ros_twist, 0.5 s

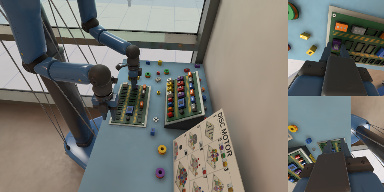R 255 -277 168, 0 0 -100, -100 1 0, 30. L 308 76 44, 0 0 -100, 0 -100 0, 32. Base. Camera 452 -717 761, -8 69 -72, 99 10 0

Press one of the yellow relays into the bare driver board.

right_twist: {linear: {x: 0.000, y: 0.000, z: 0.000}, angular: {x: 0.00, y: 0.00, z: 0.00}}
right_gripper: {position: 0.030}
left_twist: {linear: {x: 0.038, y: 0.068, z: 0.067}, angular: {x: 0.01, y: -0.01, z: -0.05}}
left_gripper: {position: 0.032}
cmd_vel: {linear: {x: 0.000, y: 0.000}, angular: {z: 0.000}}
